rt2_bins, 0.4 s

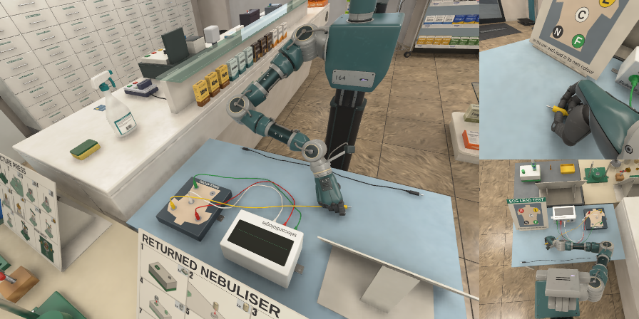R 421 106 -4, -16 41 -90, 93 37 0, 0, tips 18 37 105, 18 58 107, 7 45 63, -10 42 57, -22 41 51. Base. Camera 965 116 669, -61 -45 -66, -51 85 -12

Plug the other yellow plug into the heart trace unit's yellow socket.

0 128 127 138 128 128 128 255 127 123 131 126 133 131 128 129 127 128 129 127 128 128 128 128 128 128
